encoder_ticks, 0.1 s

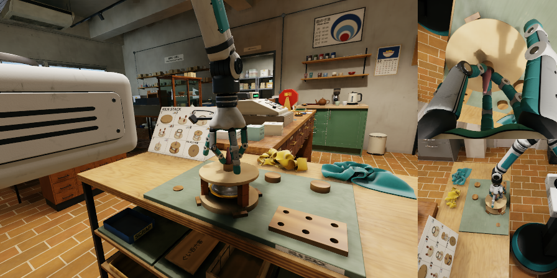R joints 3 33 118 0 29 27, 517 -24 144, 0 0 -100, 86 -51 0, 16, tips 0 -15 147, 90 -29 145, 8 12 147, -11 14 147, -89 -29 145. Torso joints 849. Base. Camera 40 -279 325, 81 54 -22, 55 -84 -4
2083,2423,3389,2049,2376,2358,16,0,-15,147,90,-29,145,8,12,147,-11,14,147,-89,-29,145,849,0,0,2048

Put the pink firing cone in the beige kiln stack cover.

2083,2425,3389,2048,2376,2358,28,0,-22,146,97,-31,141,14,19,147,-15,19,146,-96,-31,141,848,0,0,2048
